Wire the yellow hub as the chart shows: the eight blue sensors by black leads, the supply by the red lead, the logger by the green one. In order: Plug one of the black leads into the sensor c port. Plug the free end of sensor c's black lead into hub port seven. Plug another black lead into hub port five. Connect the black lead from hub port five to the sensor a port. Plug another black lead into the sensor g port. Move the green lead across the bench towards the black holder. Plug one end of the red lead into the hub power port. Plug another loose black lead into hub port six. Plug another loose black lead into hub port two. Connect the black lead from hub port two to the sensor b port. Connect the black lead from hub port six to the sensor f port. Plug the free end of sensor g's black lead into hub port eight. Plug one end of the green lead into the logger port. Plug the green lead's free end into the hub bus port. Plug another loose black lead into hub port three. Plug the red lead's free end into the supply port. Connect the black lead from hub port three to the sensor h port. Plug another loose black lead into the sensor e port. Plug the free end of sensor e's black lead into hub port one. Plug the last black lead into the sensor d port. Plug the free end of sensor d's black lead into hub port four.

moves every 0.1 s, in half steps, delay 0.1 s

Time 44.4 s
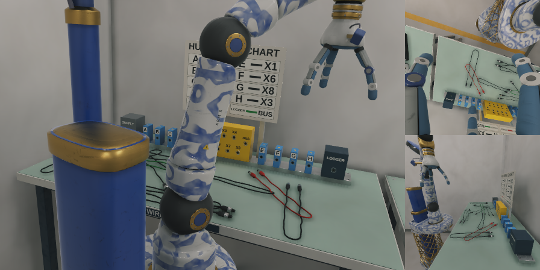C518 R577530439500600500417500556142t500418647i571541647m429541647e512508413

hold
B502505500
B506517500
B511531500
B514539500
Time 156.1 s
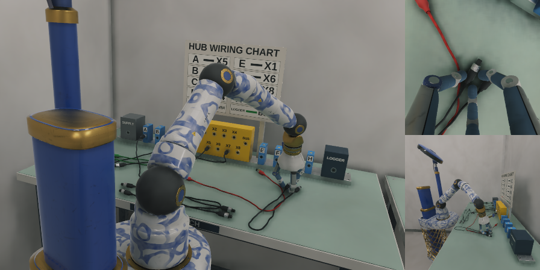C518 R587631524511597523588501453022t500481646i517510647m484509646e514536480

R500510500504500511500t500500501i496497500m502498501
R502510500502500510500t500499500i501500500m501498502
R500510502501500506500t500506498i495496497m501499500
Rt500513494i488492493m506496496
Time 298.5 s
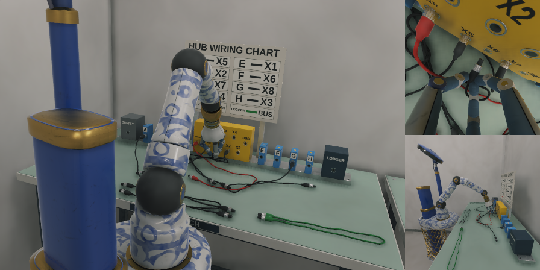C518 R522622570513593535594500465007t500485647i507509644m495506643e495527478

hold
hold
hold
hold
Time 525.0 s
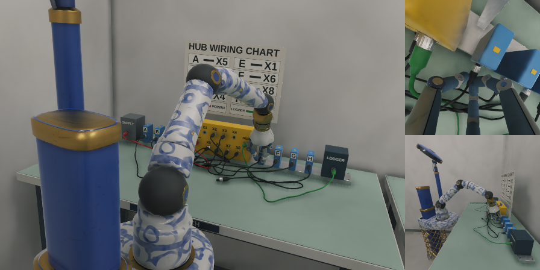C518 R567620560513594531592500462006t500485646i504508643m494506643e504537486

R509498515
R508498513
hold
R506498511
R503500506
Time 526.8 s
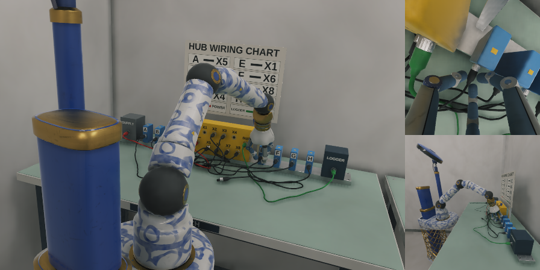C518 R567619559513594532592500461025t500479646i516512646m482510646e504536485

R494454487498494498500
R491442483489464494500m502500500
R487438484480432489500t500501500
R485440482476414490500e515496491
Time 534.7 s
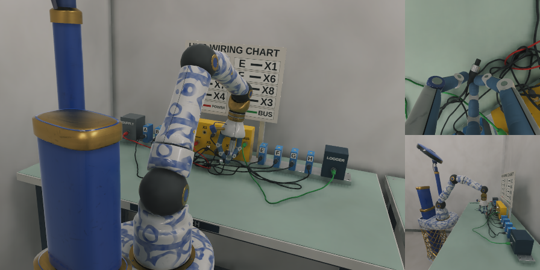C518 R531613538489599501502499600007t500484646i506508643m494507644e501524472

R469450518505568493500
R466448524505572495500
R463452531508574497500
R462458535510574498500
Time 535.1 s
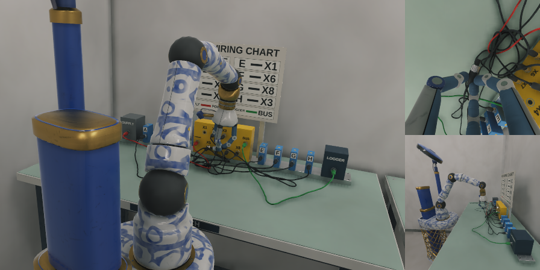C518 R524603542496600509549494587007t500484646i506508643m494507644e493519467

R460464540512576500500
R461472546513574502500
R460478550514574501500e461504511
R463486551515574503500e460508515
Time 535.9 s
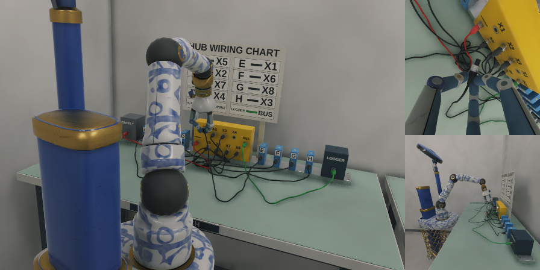C518 R509594563510596526599491496007t500484646i506508643m494507644e479521470

R481534550522568510500
R491540542518548509500
R498540533511528506500
R502534522505512503500
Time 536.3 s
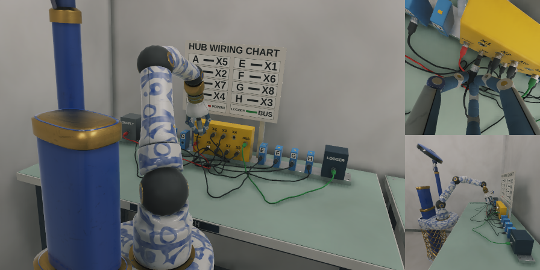C518 R506602574516593533589501454007t500484646i506508643m494507644e472528478

R502526512
R503514506
hold
R500500500
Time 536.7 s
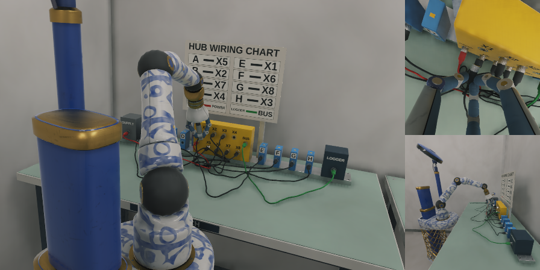C518 R506606576516593533588502453007t500484646i506508643m494507644e472530480

hold
R500498500
R506494509492502501500
R509492517485504505500
R509498519
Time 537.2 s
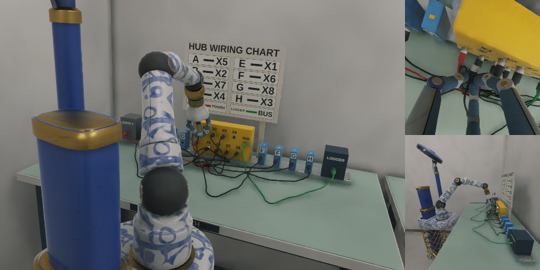C518 R507605577516594530588501452007t500484646i506508643m494507644e472531482

R506500513496502503500
R503498508
R503500508
R503498506
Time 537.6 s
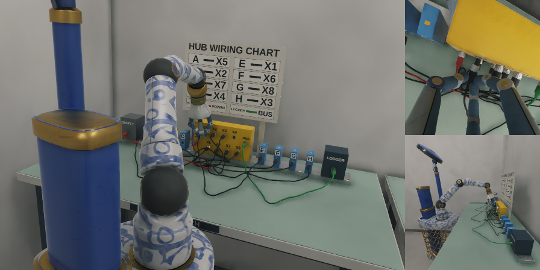C518 R508605579514595526587500451007t500484646i506508643m494507644e475535486

R503498504
R503498504
R503500506m514489490
hold
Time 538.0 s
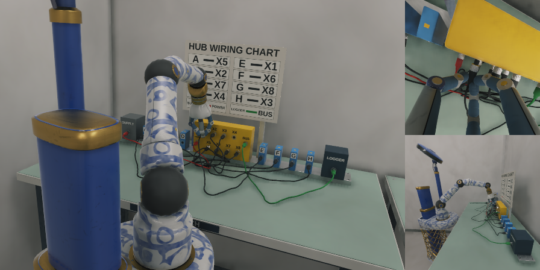C518 R508605580514595526587500451007t500484646i506508643m494507644e475536487

hold
hold
R503496504t500523487i481485484m521484482
R503494506t500525486i479484482m523483480
R503496508t500525485i479484481
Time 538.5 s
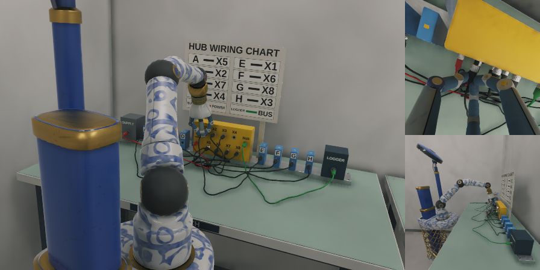C518 R508604581514595526587500451007t500484646i506508643m495506644e476536488

R506496509m523483480
R506498511i478483481
R508498513
R511498514i479483481
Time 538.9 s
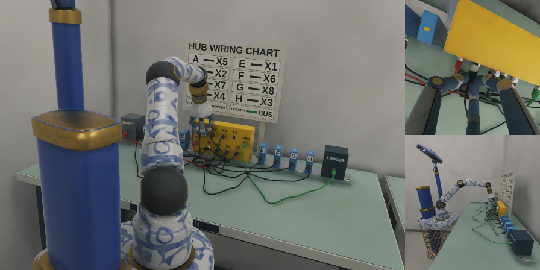C518 R509604581514596526587500451006t500485646i505508643m495507644e476538489

R511498516
R511500516
hold
Rm524483479
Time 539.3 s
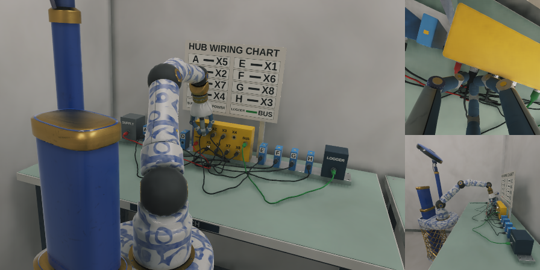C518 R509604583514596525587500451006t500485646i505508643m494507644e477539490

R508498509
R505498505
R502500500
R500500498
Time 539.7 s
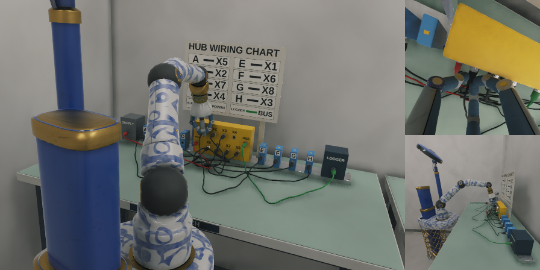C518 R509604583514596526587500451006t500485646i505508643m494506644e477539490

R499500496
R499498496
hold
hold
R500498500t500522487i481485483m520485482
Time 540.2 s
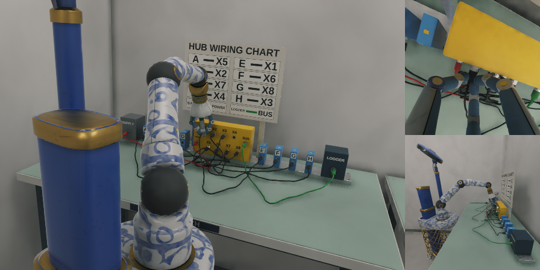C518 R509604582514595526587500451006t500485646i506508644m495506644e476538489

Rt500511494i492492493m507492493
Rt500498499i507500501m492501501
R500496498t500494501i513504503m486504503
R499490494t500494501i512503503
R496486491t500495501i509503503m488504503
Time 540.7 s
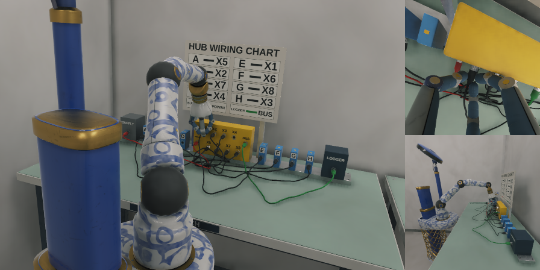C518 R509603582514595526587500451018t500481646i513509645m487509645e476538489

R496476489t500498500i504501501m495502501
R493466485m499501500
R489452472
R482444457
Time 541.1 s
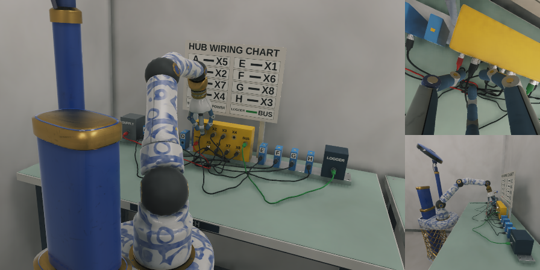C518 R508598579514595527587501451029t500478647i519511647m480511647e476535486

R477456441
R474478436
R478498443498500498500
R484508458
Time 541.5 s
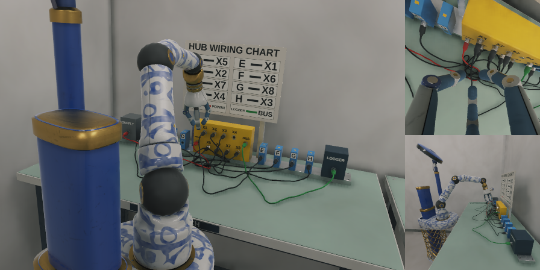C518 R503591567514595527587501451029t500478647i519511647m481511647e472525475

R490510479
R497504492
hold
hold
B500501500
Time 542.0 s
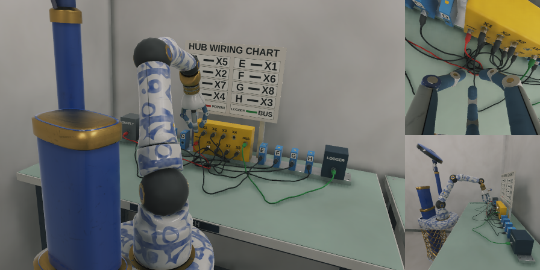C518 R502592563515595526587500451029t500478647i519511647m481511647e471522470

B499506500
B497513500
B495520500
B493526500
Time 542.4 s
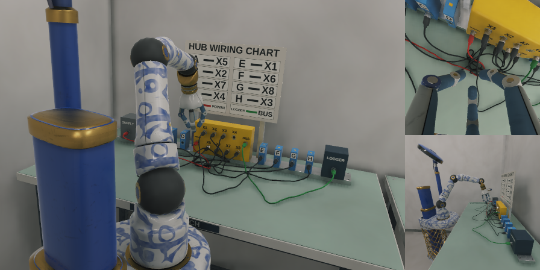C518 R497592565515595526587500451029t500478647i519511647m481511647e466522472

B493531500
B492536500
B490540500
B489542500
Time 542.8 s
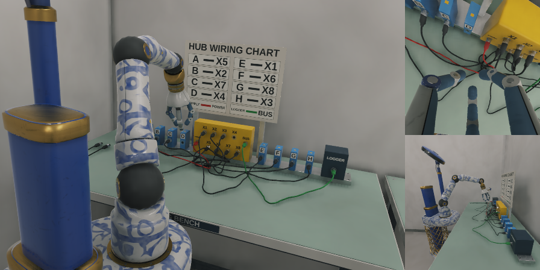C518 R485592570515595526587500451029t500478647i519511647m481511647e456522475

R500498498 B490544500
B490544500
B490543500
B490541500
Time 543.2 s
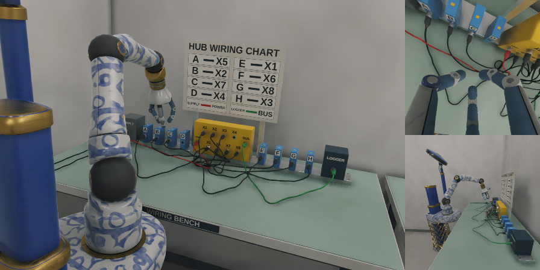C518 R465592577515595526587500451029t500478647i519511647m481511647e435522483

B491538500
B492533500
B494527500
B495521500
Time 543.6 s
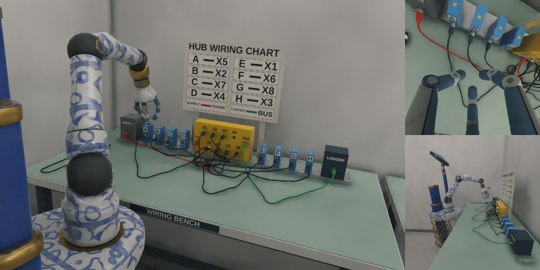C518 R452592581515595526587500451029t500478647i519511647m481511647e424522487

B496516500
B498508500
hold
hold
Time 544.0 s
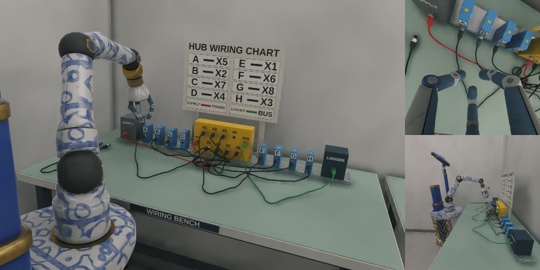C518 R448592583515595526587500451029t500478647i519511647m481511647e417522490

hold
R496500501
R488502502
R475506507500498500500
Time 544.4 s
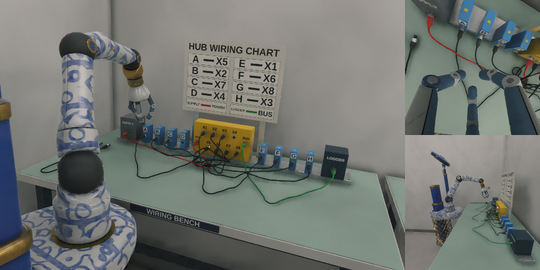C518 R447592583515595526587500451029t500478647i519511647m481511647e417522490

R455508512498496500500
R438508515498496500500
R418506521498496500500
R403504526498494502500
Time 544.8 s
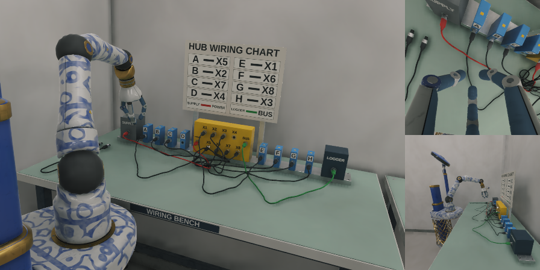C518 R434594586514596525588500453029t500478647i519511647m481511647e412524492

R395504527498492502500
R395508527498492502500
R401524524498494502500
R411544524498494502500
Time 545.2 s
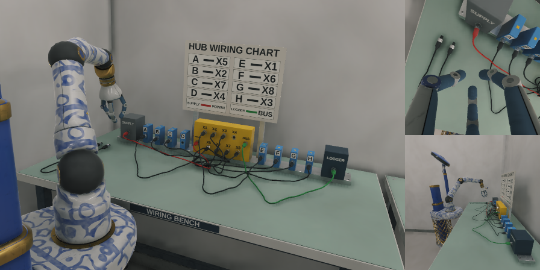C518 R415595591512596524590500457029t500478647i519511647m481511647e407528495

R428568519500492502500
R448584514500492500500
R469582506
R484570503500496502500
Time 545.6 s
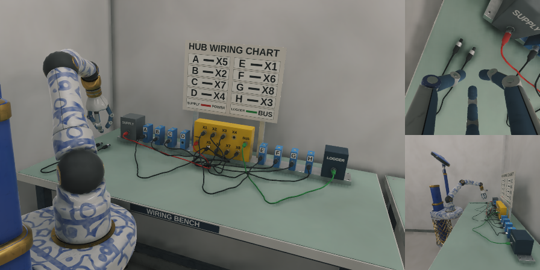C518 R401610595511597524592499462029t500478647i519511647m481511647e400536500

R496548501
R500534498
R500516498
R500504500
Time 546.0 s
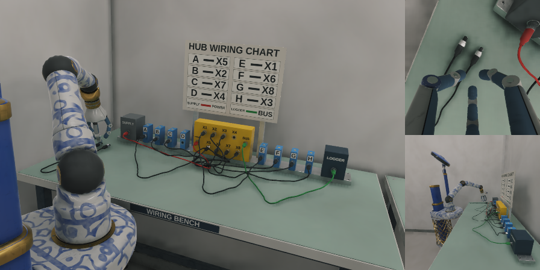C518 R400620595510597524593500463029t500478647i519511647m481511647e399539502

hold
hold
R503508508500502500500
R509520517500506500500
R513536526498508500500
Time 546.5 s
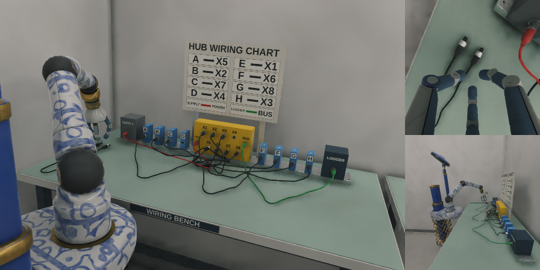C518 R400620596510597524593500462029t500478647i519511647m481511647e399540503

R514544530500508500500
R510542523500506500500
R506530511
R503520506
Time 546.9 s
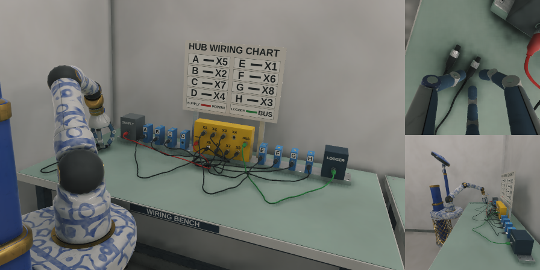C518 R402629601511597523591499458029t500478647i519511647m481511647e399548509

R500512502
hold
hold
hold
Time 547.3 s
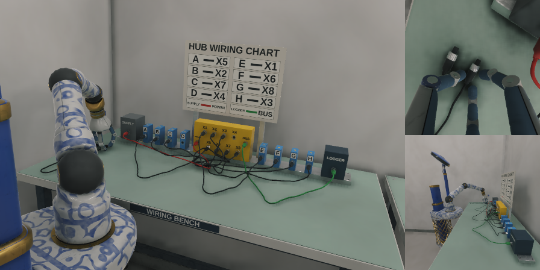C518 R402631602511597523590500457027t500478647i519511647m483511645e399549510

R500506500501500504500t500505500i495498500m502498501
R500508500502500510500
R502510502504500511500t500505500i495497500
R502510502504500511500t500505500i495497500m500499502
R500510500502500510500t500501500i500499500m500499503
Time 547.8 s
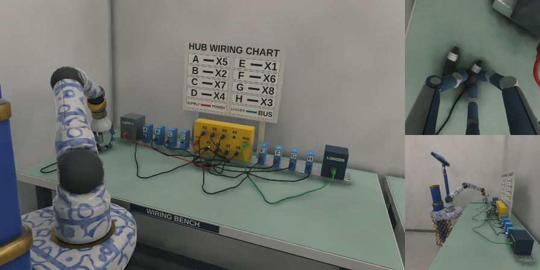C518 R403632602505597525590506457017t500482647i515509647m488507644e402547510

R500510500t500500499m498501502
R500510502501500504500t500507497i491494495m501498499
Rt500514493i483490490m507495495
Rt500518491i479487487m512492492
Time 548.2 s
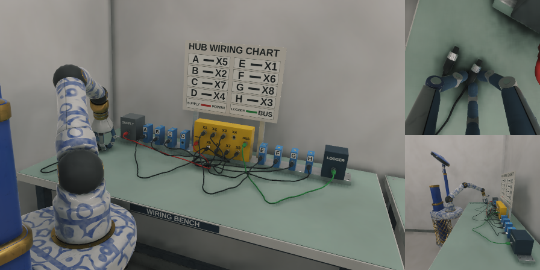C518 R403632602501597525590510457014t500483647i513509646m490506644e403546510

Rm513491492
hold
Ri487488490
R502500500
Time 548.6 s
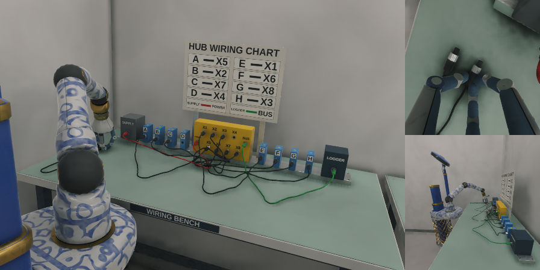C518 R402632602501597526590511458008t500484646i506508644m492506643e403546510

R502492500
R500480500
R498464500t500512495i493491495m506495497
R500454500
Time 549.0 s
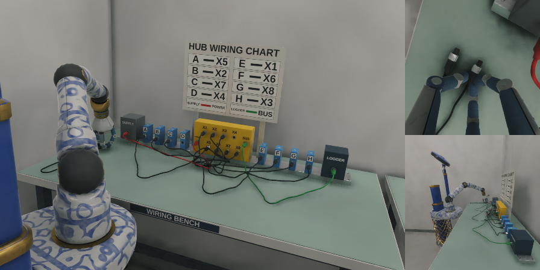C518 R403630602501597525590510457008t500484646i506508644m492506643e404546509

R502450500m506495496
R502452500
R500460500
R500478500
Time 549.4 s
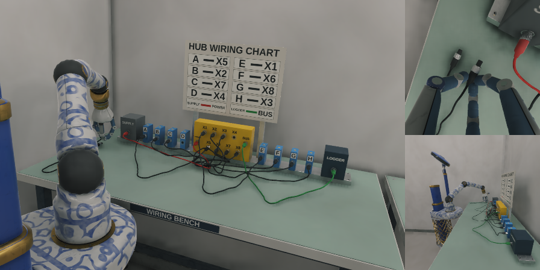C518 R403620602501597525590510457009t500484647i506508644m492506643e404542507

hold
hold
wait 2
R506486499
R514472498500498498500
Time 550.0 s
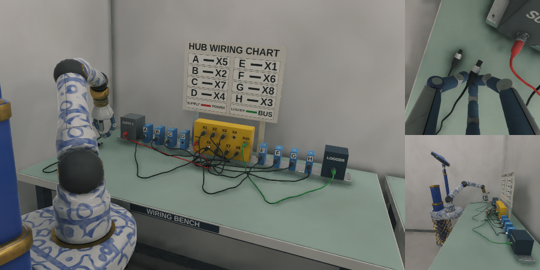C518 R403617602501597525590510457009t500484647i506508644m492506643e405541507

R525454493502498498500
R537444489501500496500
R558432483503500495500
R579430478503498495500
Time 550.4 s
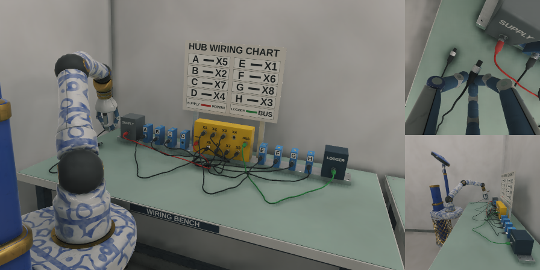C518 R411606600503596527590509458009t500484647i506508644m492506643e408536503

R595440473503498495500
R600452470503500493500e529464470
R604468469503500493500t500514494i490489493m509493495e530468472
R606478469503500493500i491490494m508494495e534470474
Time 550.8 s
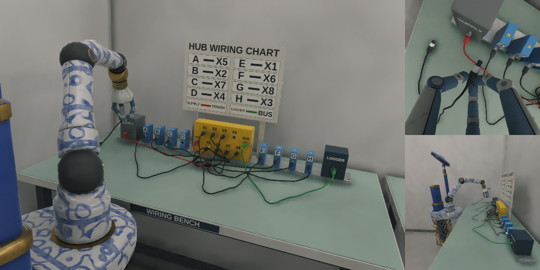C518 R429596595506595529591507459009t500484647i506508644m492506643e414529498

R610488466503500495500t500513494i492491494m507494496e537474477
R610496466503498495500i492490494
R612506466503498493500
R610516470
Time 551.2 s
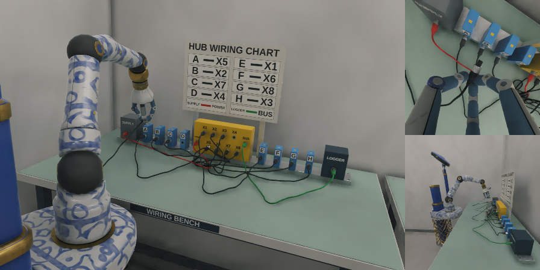C518 R452595588509594532592505460009t500484647i506508644m492506644e421523492

R603532475501500494500
R600550480503500493500
R585568487503500495500t500514493i491490493m508493494
R570582495503500495500t500516492i489489491m510492493
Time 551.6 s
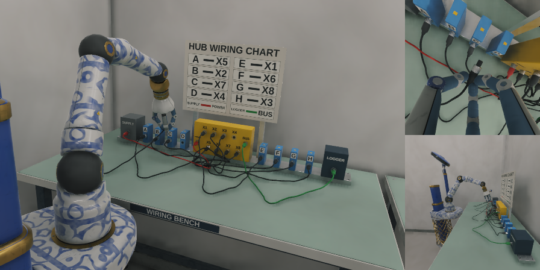C518 R474603583512593533592502461009t500484647i506508644m492506644e429522492

R545580504t500517491i487487490m512491492
R526570508502500498500t500518491i486487490m513491492
R511552506
R505534505
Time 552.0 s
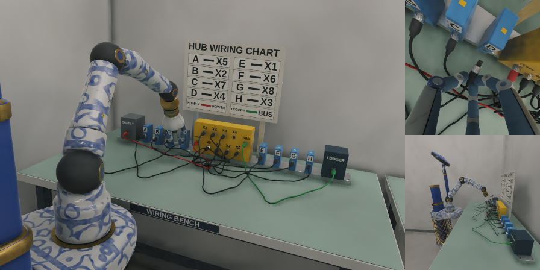C518 R483620584514593534592500461008t500484647i505508644m492506644e435528500

R500516502t500516492i489489491m510493493
Rt500514494i492490494m507494495
R500500500
hold
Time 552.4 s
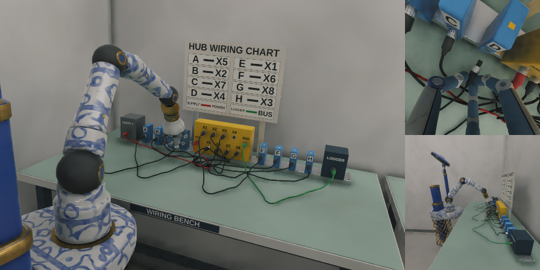C518 R483622584514593534592500461008t500484647i505508644m492506644e435529501

Rm508494495
hold
R503496506498498500500
R511492516492494503500
R512492522491494504500
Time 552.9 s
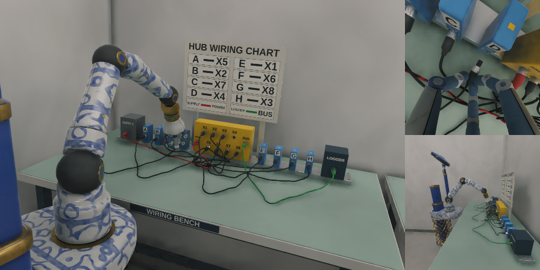C518 R483621585514593533592500462008t500484647i505508645m492506644e437531502

R509496519
R506498511
R503498508
R503498506
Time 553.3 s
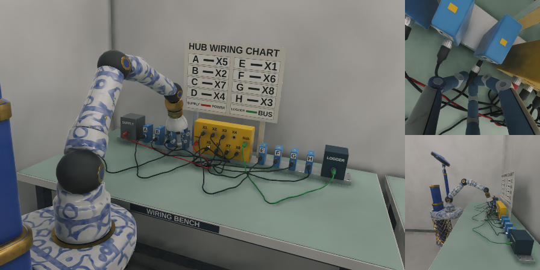C518 R485621588512595530593500464008t500484647i505508645m492506644e438533505

R501498506
R503500504
R503500504
R503498504
